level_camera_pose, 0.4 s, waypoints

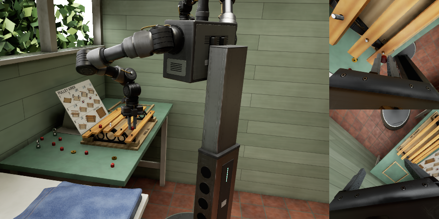R 128 79 1852, 0 100 0, -70 0 -72, 110. L -161 535 1385, 0 100 0, 91 0 41, 17. Base. Camera 642, 1 30 96, 100 -3 0
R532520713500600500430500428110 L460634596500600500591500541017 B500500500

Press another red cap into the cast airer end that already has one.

L459639596500600500591500541000
